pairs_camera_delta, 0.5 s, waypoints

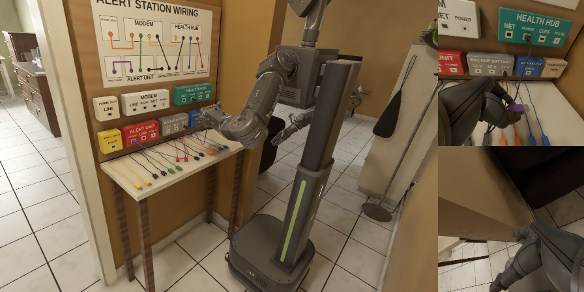R 367 -41 1431, -63 57 -52, -42 31 85, 81, tips 13 -10 103, 18 89 104, 3 89 105, -11 90 102, -24 88 86. L -48 -95 1145, 39 38 84, 85 20 -48, 4, tips 12 -27 104, 13 -49 106, 5 -38 53, -9 -35 47, -18 -35 43. Base. Camera 1386, 7 -90 -44

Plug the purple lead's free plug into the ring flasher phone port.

R: position x=+0 y=+0 z=+0 | L: position x=-134 y=-70 z=-105 rotation rx=+5.5 ry=-25.3 rz=-3.1 grip=-4 thumb thumb_x=+3 thumb_y=-20 thumb_z=-8 index index_x=+4 index_y=+21 index_z=-9 middle middle_x=+0 middle_y=+0 middle_z=+0 ring ring_x=+0 ring_y=+1 ring_z=+1 little little_x=+0 little_y=+0 little_z=+0 | base forward=+0 left=+0 turn_left=+0.0
